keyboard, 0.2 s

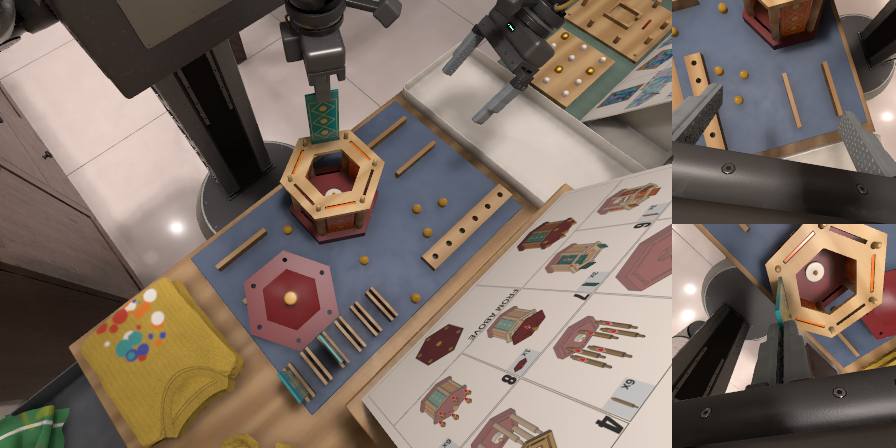R -26 426 380, 0 100 -1, 21 -1 -98, 3. L 210 473 420, -50 83 -24, -26 13 96, 110. Base. Camera 703, -1 93 36, 100 1 0

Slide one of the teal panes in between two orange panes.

R> f1 x3
